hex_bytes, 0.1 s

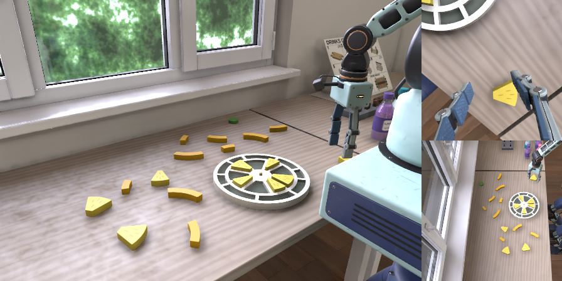R 357 387 809, 0 100 0, -12 0 99, 69. Base. Camera 466, 0 42 91, 100 0 0

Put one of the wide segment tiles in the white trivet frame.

75984882F8018038AB7F1800800800
